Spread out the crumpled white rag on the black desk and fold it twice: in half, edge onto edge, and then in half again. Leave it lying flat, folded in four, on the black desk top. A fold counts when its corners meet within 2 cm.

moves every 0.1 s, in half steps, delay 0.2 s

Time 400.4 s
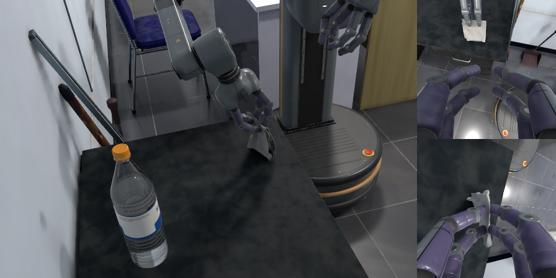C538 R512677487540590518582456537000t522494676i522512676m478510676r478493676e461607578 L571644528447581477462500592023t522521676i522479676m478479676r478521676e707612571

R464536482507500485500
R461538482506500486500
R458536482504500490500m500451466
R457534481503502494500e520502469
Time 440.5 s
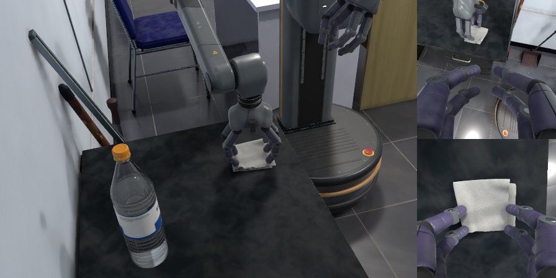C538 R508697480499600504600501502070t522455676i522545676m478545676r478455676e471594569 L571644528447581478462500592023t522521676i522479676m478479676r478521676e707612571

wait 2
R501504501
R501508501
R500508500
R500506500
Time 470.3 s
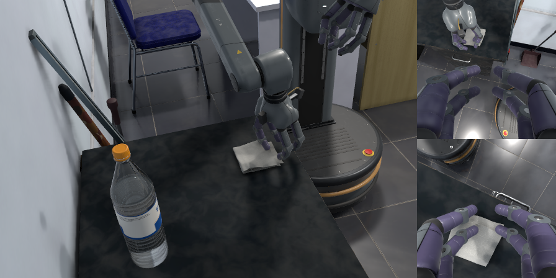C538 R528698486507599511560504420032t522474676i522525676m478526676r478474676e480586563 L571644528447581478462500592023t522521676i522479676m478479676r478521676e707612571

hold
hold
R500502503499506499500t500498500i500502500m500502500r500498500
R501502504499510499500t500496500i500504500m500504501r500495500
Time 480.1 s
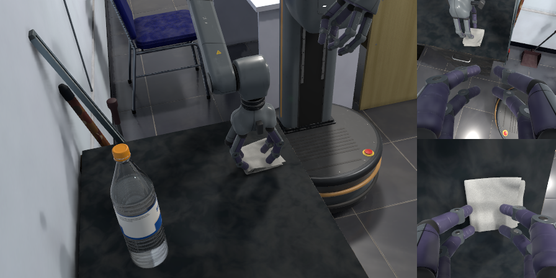C538 R511697477500600505597499522048t522466676i522533676m478533676r478467676e482583564 L571644528447581478462500592023t522521676i522479676m478479676r478521676e707612571

R508500503
R510498502
R508500503
R506500503
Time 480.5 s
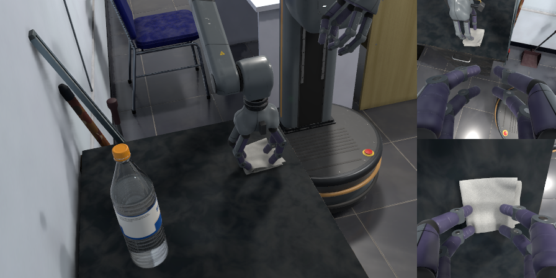C538 R513697477500600505597499522048t522466676i522533676m478533676r478467676e482583563 L571644528447581478462500592023t522521676i522479676m478479676r478521676e707612571

hold
hold
hold
R500504500
R500508500
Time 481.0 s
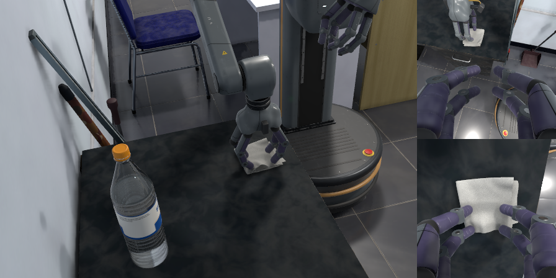C538 R514697477500600505597499522048t522466676i522533676m478533676r478467676e482582563 L571644528447581478462500592023t522521676i522479676m478479676r478521676e707612571

R501508501
R503506500499500501500t500498500i500502500m500502500r500498500
R503504500
Rt500497500i500503500m500504500r500496500
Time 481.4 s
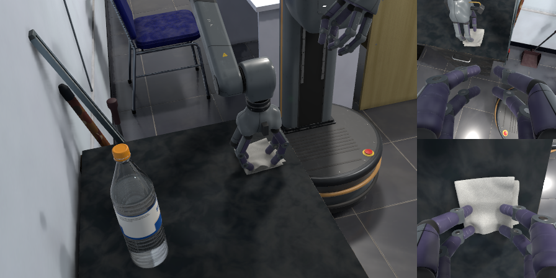C538 R514698477499600505598500522049t522466676i522534676m478533676r478466676e483583563 L571644528447581478462500592023t522521676i522479676m478479676r478521676e707612571

R504502502m500505500
Rr500496500
R501502501501500501500m500504501
hold
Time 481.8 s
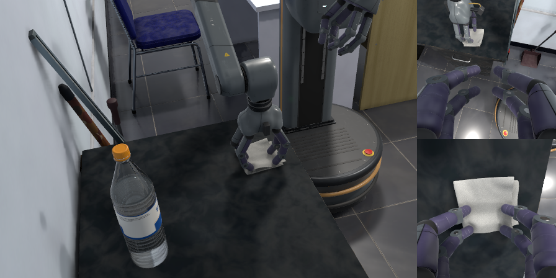C538 R515699477499600504598500522054t522463676i522536676m478536675r478464676e483583563 L571644528447581478462500592023t522521676i522479676m478479676r478521676e707612571

Rm500503501
hold
Rt500498500i500502500m500506501r500497500
R503502500
R504502502m500506501r500497500
R504504502m500506501
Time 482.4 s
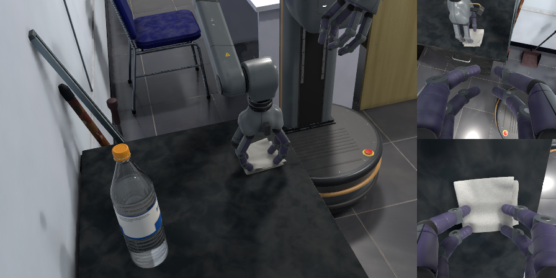C538 R515699478499600505598500522057t522462676i522538676m478538676r478461676e483582562 L571644528447581478462500592023t522521676i522479676m478479676r478521676e707612571

R501504501500500500500r500501500
hold
hold
R500496500
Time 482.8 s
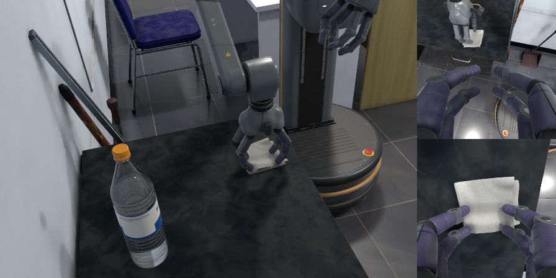C538 R515699478499600504598500522058t522461676i522538676m478539676r478460676e483582563 L571644528447581478462500592023t522521676i522479676m478479676r478521676e707612571

R500488500e496502504
R500474500m500502500
R497460503t500504500i500495500m500496500r500504500
R484458524502498496500t500505500m500489499r500505500
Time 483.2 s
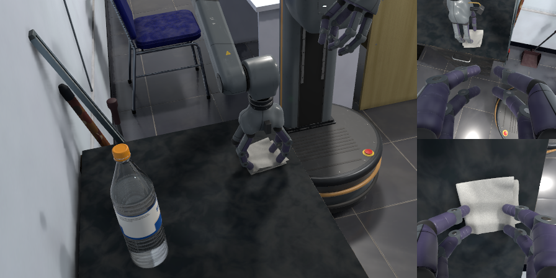C538 R515696478499600505598500522058t522461676i522538676m478543677r478461676e482582564 L571644528447581478462500592023t522521676i522479676m478479676r478521676e707612571

R468466545503498492500t500505500i500494499m500494499
R461480554503498489500t500504500m500494499r500505500
R461492554503496489500t500506499i500491498m500492499r500508499
R462496553504496490500t500517495i500475493m500475493r500525493
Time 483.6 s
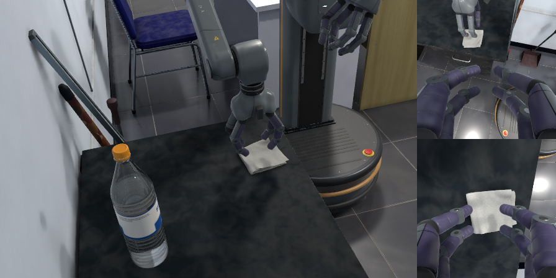C538 R509689486504600505597494523046t522467676i522532676m478535676r478466676e473582575 L571644528446581478462500592023t522521676i522479676m478479676r478521676e707612571

R464498549506496492500t500503500i500497500m500497500r500504500
R478500532t500494502i500509503m500506502r500493502
R493500513501500499500i500515504
hold
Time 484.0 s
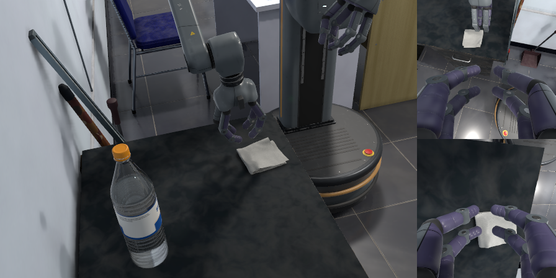C538 R503688496511599507596488526032t522473675i522524675m478526675r478475675e465587586 L571644528446581478462500592023t522521676i522479676m478479676r478521676e707612571

hold
R510500490497500503500t500505500i500495500m500496500r500504500
R519504482493502504500t500513500i500488500m500488500r500512500
R523504478491504503500i500488500m500488500r500512500
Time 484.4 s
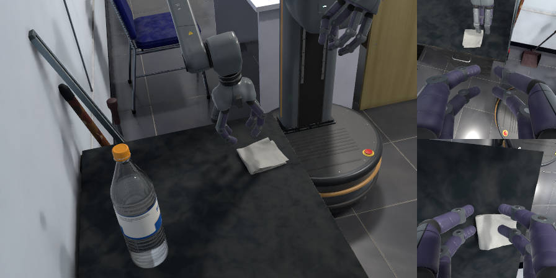C538 R504688495510599507596488526042t522469676i522531676m478531676r478469676e465586585 L571644528447581478462500592023t522521676i522479676m478479676r478521676e707612571

R523504478491502503500t500508497i500488496m500488496r500512496
R522504479491502503500t500502500i500497500m500497500r500503500
R523504481490504504500t500507498i500490497m500491497r500509497
R524502479489504503500t500516494i500480492m500480492r500520492
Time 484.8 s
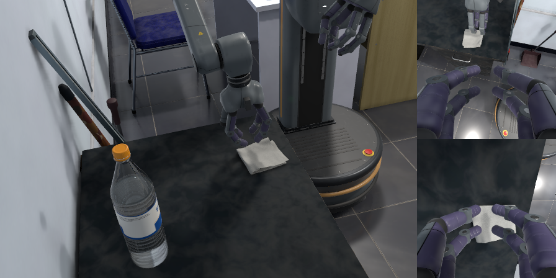C538 R508689490508600501597492524016t522482675i522517674m478517674r478482674e468585582 L571644528447581478462500592023t522521676i522479676m478479676r478521676e707612571

R522504479491502503500t500501500i500498500m500498500r500502500
R522504479491502503500t500492503i500509504m500509504r500491504
R522504479490502504500
R523504481489502503500r500494502
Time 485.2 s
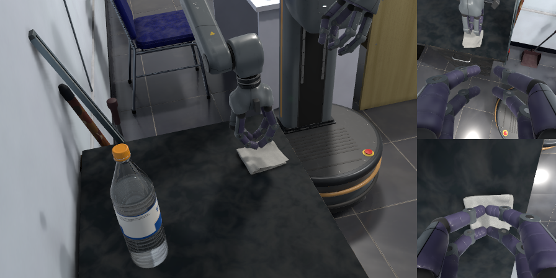C538 R513690485505600494597497522007t522486674i522512674m478512674r478487674e471582579 L571644528447581477462500592023t522521676i522479676m478479676r478521676e707612571

R520506483490502501500
R512512489
R504518496i500501500
R500520500
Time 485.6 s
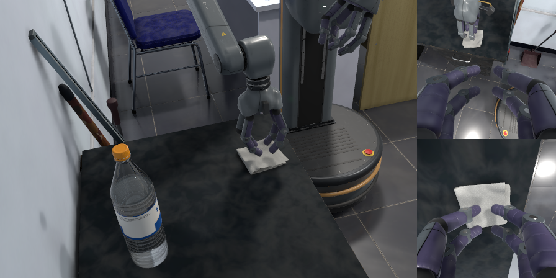C538 R517692481503599488598500521018t522481676i522518676m478518676r478482676e474581576 L571644528447581477462500592023t522521676i522479676m478479676r478521676e707612571

R500520500
R500522500
R500520500499502501500
R500512500499510501500
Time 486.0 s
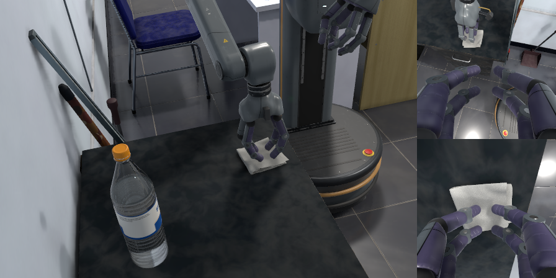C538 R517696481503599488598500521018t522481676i522519676m478518676r478481676e474582574 L571644528447581478462500592023t522521676i522479676m478479676r478521676e707612571

R501504501500518500500
R501502501500524500500
R500502500500528500500
R500502500500532500500
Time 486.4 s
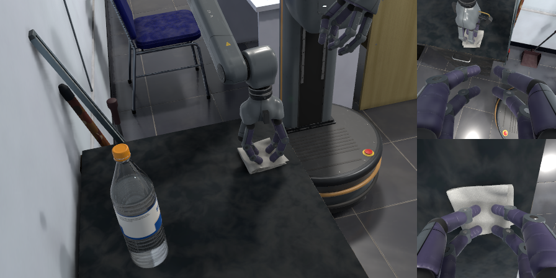C538 R517698481501599487600500509018t522481676i522518676m478518676r478481676e476580572 L571644528447581477462500592023t522521676i522479676m478479676r478521676e707612571

R500502500500534500500
R501502501500534500500
R501500501500534500500
R501500501499534499500i500502501e511490495
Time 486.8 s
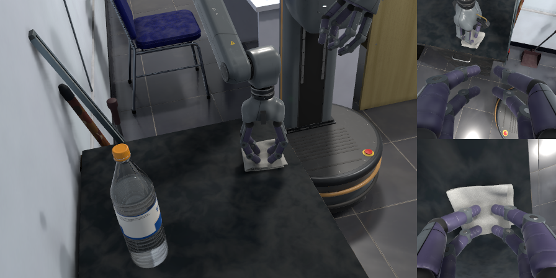C538 R517698481498599487599500484018t522481676i522518676m478518676r478481676e481576571 L571644528447581478462500592023t522521676i522479676m478479676r478521676e707612571

R501502501499534499500e502500496
R501502501500534500500t501501500e499506496
R501502501500536500500
R503502503500534500500
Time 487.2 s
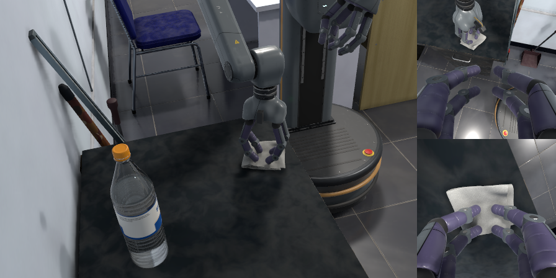C538 R517698481495599488591500458018t522481676i522518676m478518676r478481676e482576570 L571644528447581478462500592023t522521676i522479676m478479676r478521676e707612571

R501502504500532500500
R501502504500530500500t500499500
R503502503500526500500
R501502501500516500500
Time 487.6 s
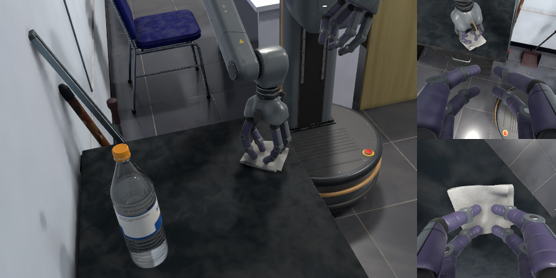C538 R517698482492599490578500437017t523482676i522518676m478518676r478481676e486573568 L571644528447581478462500592023t522521676i522479676m478479676r478521676e707612571

hold
hold
Rt499500500
R501502501t499500501i500502501
R510502502e496506498
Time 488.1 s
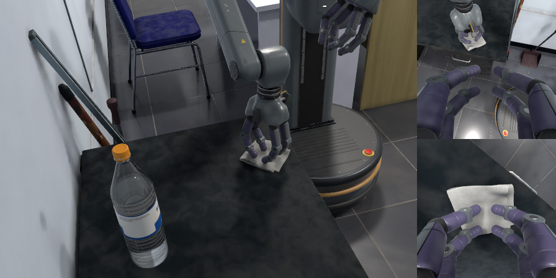C538 R518698482491599491573500431018t522481676i522518676m478518676r478481676e487572568 L571644528447581478462500592023t522521676i522479676m478479676r478521676e707612571

R520502503e493510496
R527502505e494510494
R531502506i500502500e502504493
R535502508e511498492
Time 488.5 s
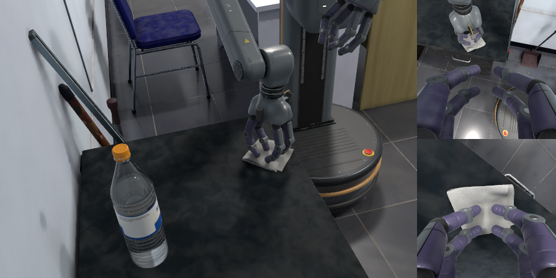C538 R521698483491599491573500431018t521481676i522519676m478518676r478481676e486573567 L571644528447581478462500592023t522521676i522479676m478479676r478521676e707612571

R535502508
R528502506t501499499
R523502506
R514502503
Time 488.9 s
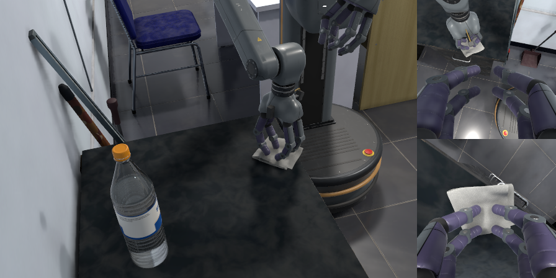C538 R528698484491599491573500431019t522482676i522519676m478518676r478481676e489573566 L571644528447581478462500592023t522521676i522479676m478479676r478521676e707612571

hold
hold
Rt500501500i500498500m500496499r500503499
Rt500505498i500492497m500492497r500508497
Rt500508497i500488495m500487495r500513495
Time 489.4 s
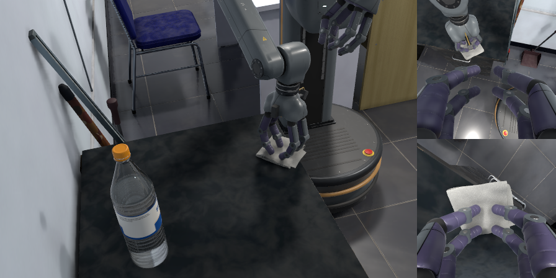C538 R530698485491599491573500431018t522481675i522519675m478518676r478482676e490572565 L571644528447581478462500592023t522521676i522479676m478479676r478521676e707612571

R492502497t500506498i500490497m500491497r500509497
R482500495t500502500i500497500m500497500r500503500
R476498495t500499501i500502501m500501501r500499501
R473498495i500503502m500502501r500498501
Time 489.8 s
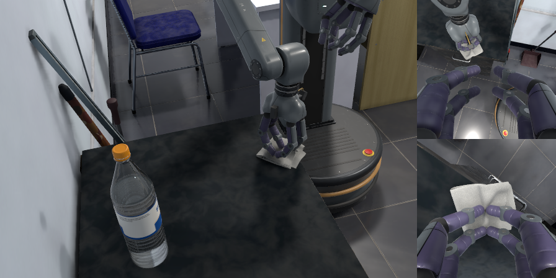C538 R528699484491599491573500432001t522488673i522508672m478508673r478491673e489573566 L571644528446581478462500592023t522521676i522479676m478479676r478521676e707612571

R472500494t500498501i500503502m500502501r500498501
R470500492i500503502m500503502r500497502
R469500494t500498501i500503501
R466500494m500502501r500498501
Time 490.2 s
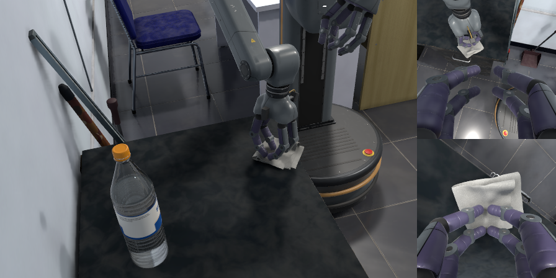C538 R522699483491599490573500432006t522486674i522512674m478511674r478489674e486574567 L571644528446581478462500592023t522521676i522479676m478479676r478521676e707612571

R463500494t500499501
R463500494m500501500
R468500492t500499501m500501500r500499500
R472500494i500501501
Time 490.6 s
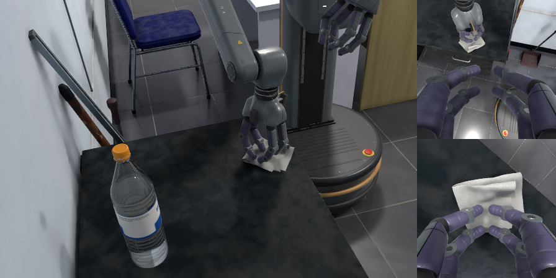C538 R514698482492599490573500432008t522486675i522513675m478512675r478487675e482576569 L571644528446581478462500592023t522521676i522479676m478479676r478521676e707612571

R480500497i500501501
R487500498
hold
R499502499
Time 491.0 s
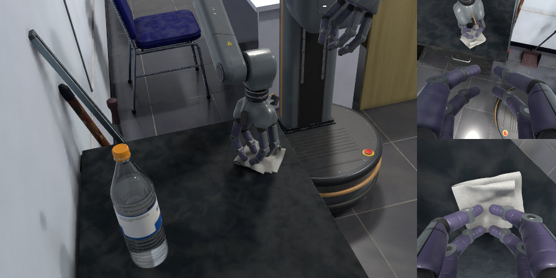C538 R509698481491599491573500432009t522485675i522514675m478513675r478487675e481577570 L571644528447581478462500592023t522521676i522479676m478479676r478521676e707612571

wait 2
R500494500
R500486500
R500472500
R504462499500498500500t500495501i500506501m500507501r500494501
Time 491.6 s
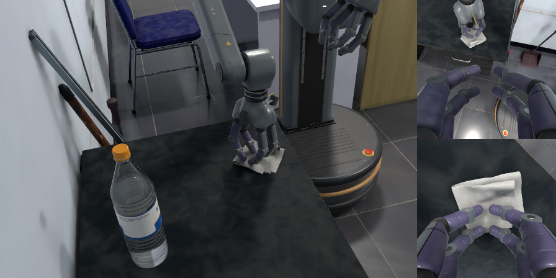C538 R509698481491599491573500432010t522485675i522514675m478513675r478487675e481576571 L571644528447581478462500592023t522521676i522479676m478479676r478521676e707612571

R520464492503488494500t500487500i500514500m500515501r500485501
R540474484506476486500t500486500i500515500m500516501r500484501
R547490480506470483500t500490500i500511500
R549502478506470483500
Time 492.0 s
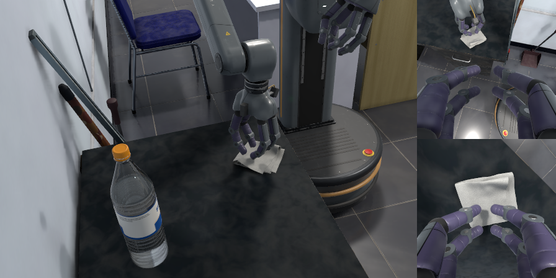C538 R512690479495599491577498437027t522476676i522523676m478522676r478477676e479577572 L571644528446581477462500592023t522521676i522479676m478479676r478521676e707612571

R551504478506472483500
R548504481505466485500
R529502489499440493500e490534484
R507502496490412498500
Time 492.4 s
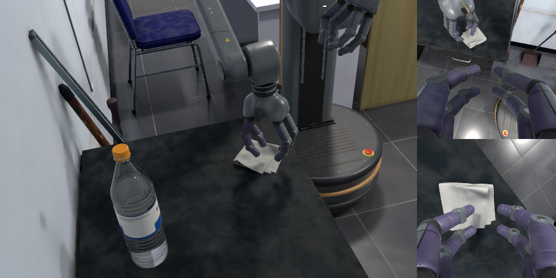C538 R524690475509600497589490456041t522469676i522530676m478530676r478470676e479583566 L571644528447581477462500592023t522521676i522479676m478479676r478521676e707612571

R500500500487400501500
R499500501487398501500
R501498501487398501500
R501500499486400503500
